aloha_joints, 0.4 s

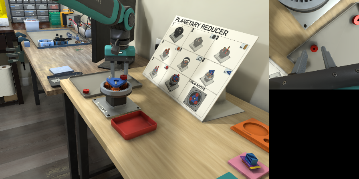R joints -39 5 106 0 69 -33, 550 389 49, 0 0 -100, -95 31 0, 38. Camera 255 -378 394, 39 81 -43, 91 -41 5
[-0.672, 0.082, 1.854, -0.001, 1.201, -0.582, 0.34]

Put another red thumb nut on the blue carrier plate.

[-0.674, 0.097, 1.877, -0.001, 1.163, -0.581, 0.34]
